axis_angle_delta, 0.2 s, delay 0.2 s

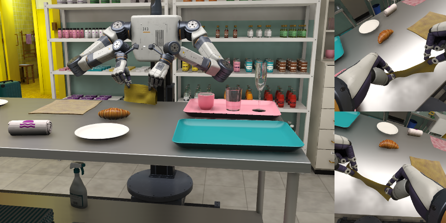R 449 -73 998, -5 37 -93, 96 -25 -15, 0, tips 15 32 124, 17 47 124, 6 45 62, -10 43 55, -22 42 51. L 482 55 996, -23 -29 -93, -95 26 15, 0, tips 16 -39 124, 17 -53 126, 6 -45 63, -10 -43 56, -22 -42 51. Base. Camera 2134 417 1288, -96 -16 -24, -17 99 -1

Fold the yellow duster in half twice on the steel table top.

right position: -2.2 0.3 1.4; rotation: 0.22 0.96 0.15 6.7; thumb: 0.1 1.6 -0.5; index: 0.3 -1.7 -0.8; middle: 0.0 0.0 0.0; ring: 0.0 0.0 0.0; little: 0.0 0.0 0.0
left position: -2.3 0.3 1.4; rotation: 0.29 0.95 0.14 6.3; gripper: 0.1; thumb: 0.3 -3.6 -1.9; index: 0.8 3.8 -2.3; middle: 0.0 0.1 0.1; ring: 0.0 0.0 0.1; little: 0.1 0.0 0.0
base: 0.0 0.0 0.0
